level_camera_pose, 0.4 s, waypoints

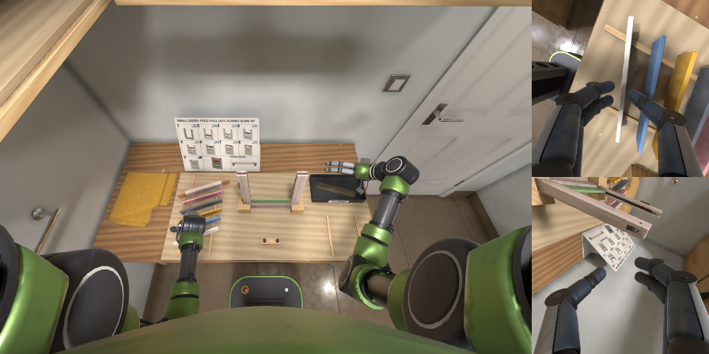R 249 700 437, -88 35 33, -45 -83 -33, 39, tips 0 -29 145, 12 28 146, -12 27 146. L -315 957 252, -16 98 -15, -37 8 92, 18, tips 0 19 146, 12 -16 146, -12 -17 147. Base. Head 0 60. Camera 1042, 0 87 49, 100 0 0
R562675359412535533455417467039t500500500i500500500m500500500 L421739313484598485463508592018t500500500i500500500m500500500 B500500500 E500500

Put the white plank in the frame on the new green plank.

R562675359412534533455417467040t500500501 L421744314484598486463507592018
